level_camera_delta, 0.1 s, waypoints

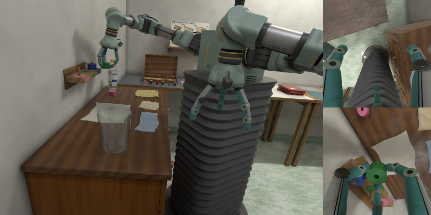R -287 178 1079, -20 98 -1, 53 10 -84, 42, tips 0 -28 146, 25 15 146, -26 15 146. L 182 209 528, 0 100 0, -97 0 -23, 142, tips 0 82 147, 71 -41 147, -71 -41 147. Base. Camera 565, 3 35 94, 100 -7 0

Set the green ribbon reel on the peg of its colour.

R466445457500502500486t500515494i481489491m520489491 L501500500500500500500 B500500500
